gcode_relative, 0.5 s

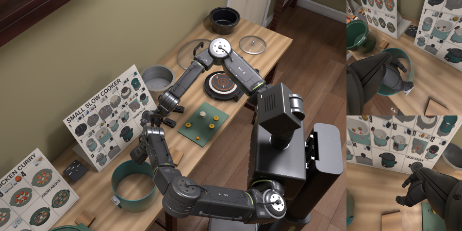R 538 -146 127, -3 46 -89, 61 -70 -38, 16, tips 13 19 104, 13 59 105, 5 36 62, -8 33 56, -18 33 50. L 552 18 179, -9 -43 -90, -72 -59 36, 19, tips 13 -16 105, 13 -57 105, 5 -37 62, -8 -34 55, -18 -33 50. Base. Camera 281 700 1399, 12 -59 -80, -98 -20 0

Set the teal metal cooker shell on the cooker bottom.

T1 G91 G1 X3.4 Y24.0 Z6.5 A-6.7 B-5.2 C19.3 S16.5
T1 M100 (index) 0.1 1.4 0.6
T2 G91 G1 X2.2 Y23.7 Z0.0 A5.8 B-5.8 C-19.3 S16.2
T2 M100 (thumb) 0.1 -2.6 0.0
T2 M100 (index) 0.0 1.0 -0.2
T2 M100 (middle) 0.0 0.0 1.1
